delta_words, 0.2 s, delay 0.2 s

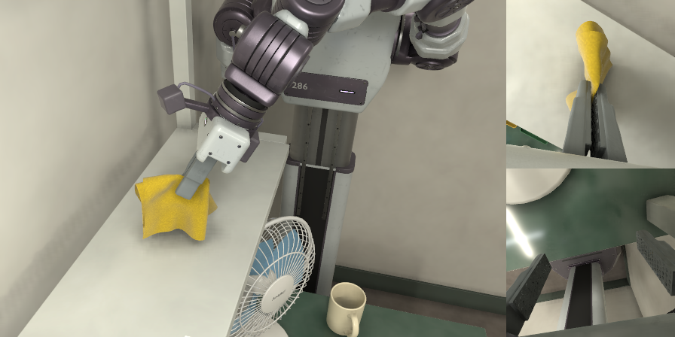R -13 841 804, 0 100 0, -97 0 23, 104. L -83 391 501, -50 87 -8, -6 5 100, 3. Camera 919, 2 57 82, 100 -4 0

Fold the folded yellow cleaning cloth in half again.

R right 0 tipaway 0 L right 0 close 3
